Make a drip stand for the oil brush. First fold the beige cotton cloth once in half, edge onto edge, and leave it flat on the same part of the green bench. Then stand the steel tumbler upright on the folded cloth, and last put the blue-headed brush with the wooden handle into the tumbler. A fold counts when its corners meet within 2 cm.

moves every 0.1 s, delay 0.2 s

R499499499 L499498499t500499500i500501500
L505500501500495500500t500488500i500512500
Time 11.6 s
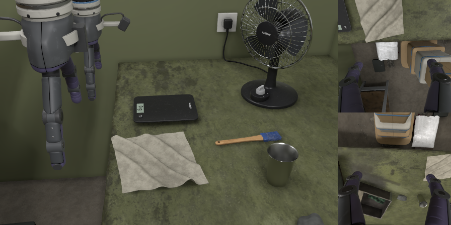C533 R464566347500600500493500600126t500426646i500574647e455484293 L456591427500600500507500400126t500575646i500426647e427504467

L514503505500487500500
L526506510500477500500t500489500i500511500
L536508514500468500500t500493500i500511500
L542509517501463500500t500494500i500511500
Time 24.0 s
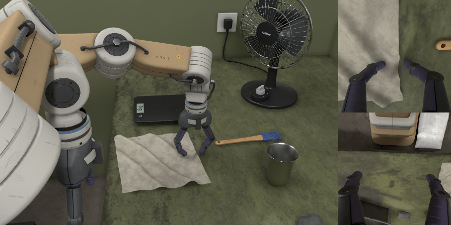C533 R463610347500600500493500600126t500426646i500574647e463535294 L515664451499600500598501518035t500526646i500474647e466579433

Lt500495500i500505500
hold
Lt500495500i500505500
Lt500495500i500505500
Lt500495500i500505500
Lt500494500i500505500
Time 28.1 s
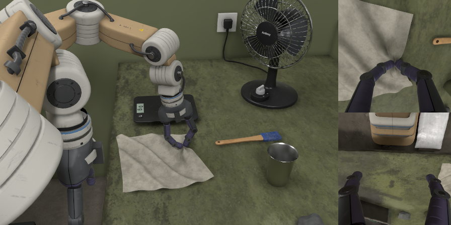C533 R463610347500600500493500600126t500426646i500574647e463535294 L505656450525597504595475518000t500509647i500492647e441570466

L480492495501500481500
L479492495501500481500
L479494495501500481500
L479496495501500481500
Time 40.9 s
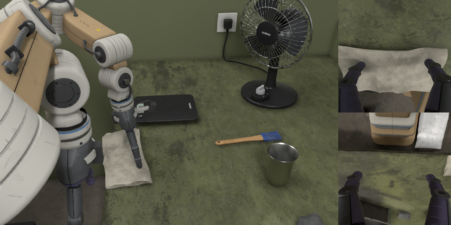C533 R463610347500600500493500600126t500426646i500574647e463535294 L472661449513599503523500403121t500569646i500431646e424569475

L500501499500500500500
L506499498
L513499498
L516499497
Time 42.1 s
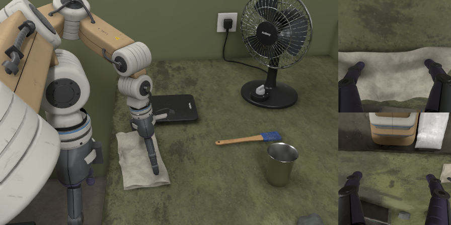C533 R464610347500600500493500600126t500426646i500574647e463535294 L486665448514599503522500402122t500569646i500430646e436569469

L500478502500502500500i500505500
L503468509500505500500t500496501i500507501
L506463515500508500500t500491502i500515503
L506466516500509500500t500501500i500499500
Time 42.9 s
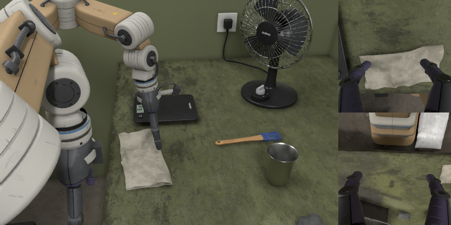C533 R463610347500600500493500600126t500426646i500574647e463535294 L489646455514599500509499400107t500563646i500439647e431562472

hold
L512496493501500495500
L527492486501501490500
L542488479502501485500
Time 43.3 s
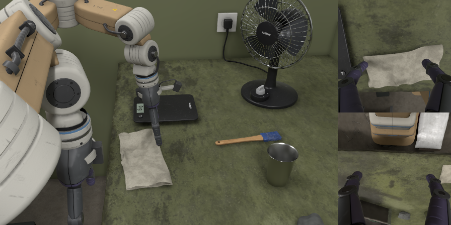C533 R463610347500600500493500600126t500426646i500574647e463535294 L491646455517599501509499400110t500564646i500437647e431562471

L551487474502500481500
L555486472502500479500
L557485471501501478500e521502486
L557486472501501480500e524501482
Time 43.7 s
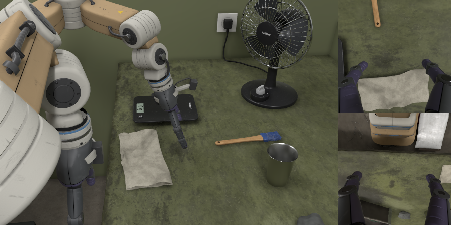C533 R464610347500600500493500600126t500426646i500574647e463535294 L512641445540592503508500400110t500564646i500437647e438562467

L557488472501500482500
L553492473501500486500
L549496475501500490500
L548499476
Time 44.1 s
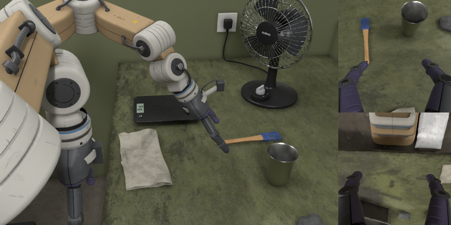C533 R464610347500600500493500600126t500426646i500574647e463535294 L536637434560580504507500400110t500564646i500437647e449563458

L546500478
L539500481
L529500485
L515500492
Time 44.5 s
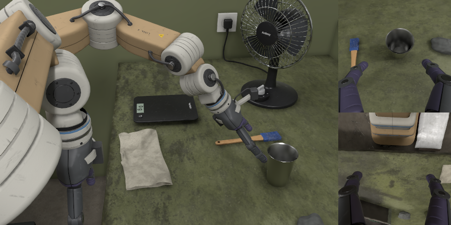C533 R464610347500600500493500600126t500426646i500574647e463535294 L556637425563577504507500400110t500564646i500437647e462566441

L504498497
L499498499500500499500
hold
L500500499t500493500i500505500
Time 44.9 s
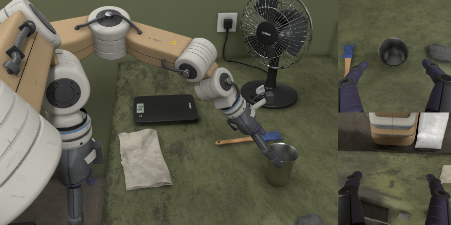C533 R463610347500600500493500600126t500426646i500574647e463535294 L560637423564577504507500400110t500564646i500437647e464568436

L505506500
L510514501i500505500
L513519501t500500501
L514519501t500496501i500509501
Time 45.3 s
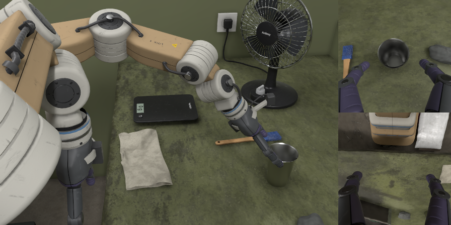C533 R463610347500600500493500600126t500426646i500574647e463535294 L563641423564577504507500400099t500557646i500441647e466571433

L513519501t500502500i500503500
L511516501t500495501i500511501
L505506499t500501499i500497499
hold
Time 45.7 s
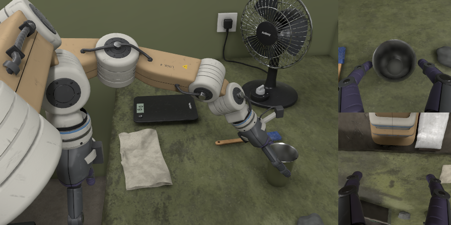C533 R464610347500600500493500600126t500426646i500574647e463535294 L569650424564577504507499400092t500557647i500448647e469582417

Lt500502499i500494499
hold
hold
hold
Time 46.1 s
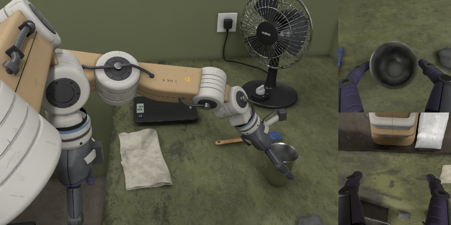C533 R463610347500600500493500600126t500426646i500574647e463535294 L570650424564577504507500400096t500557646i500444646e469584413

Lt500492500i500506500
hold
Li500506500
Lt500499500i500506500
Li500506500
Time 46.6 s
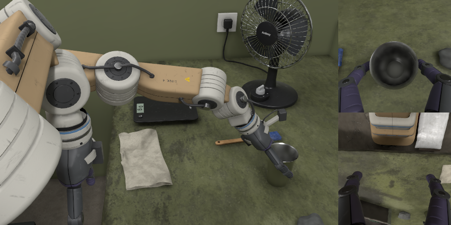C533 R464610347500600500493500600126t500426646i500574647e463535294 L570650424564577504507500400084t500550646i500449646e469584413

Lt500499500i500506500
Lt500497500i500506500
Lt500496500i500505500
Lt500496500i500505500
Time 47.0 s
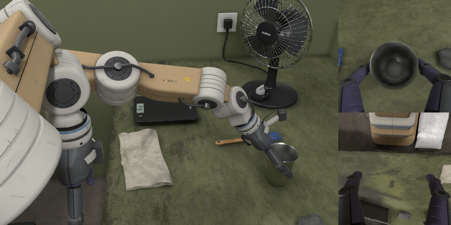C533 R464610347500600500493500600126t500426646i500574647e463535294 L570650424564577504507500400076t500549646i500456646e469584413

Lt500497500i500505500
Lt500497500i500505500
Lt500495500i500505500
Lt500495500i500505500
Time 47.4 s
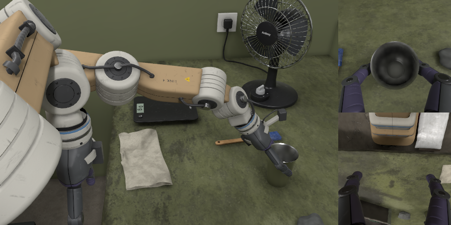C533 R464610347500600500493500600126t500426646i500574647e463535294 L570650424564577504507500400066t500545646i500461646e469584413

Lt500499500i500501500
Lt500496500i500508499
Lt500490499i500516497
Lt500486498i500521496
Lt500486498
L495492500t500485498i500521496e500490513
L492479500
L487466502
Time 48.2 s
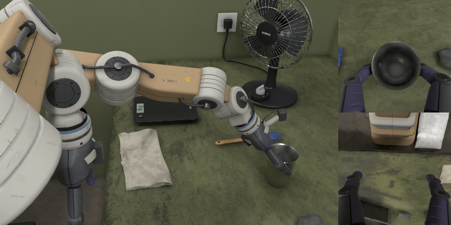C533 R464610347500600500493500600126t500426646i500574647e463535294 L570650424564577504507500400060t500541646i500464646e470583415

L482462503
L471469505
L457481509500501501500
L446491512
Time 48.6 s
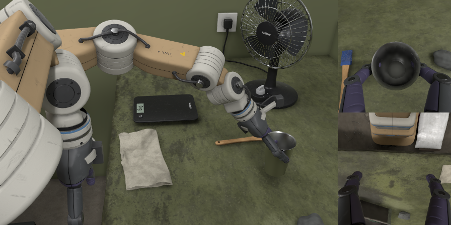C533 R463610347500600500493500600126t500426646i500574647e463535294 L565637425565576505507500400060t500541646i500464646e465567435

L440499514
L439502513500501501500
L440503513500502501500
L441503514
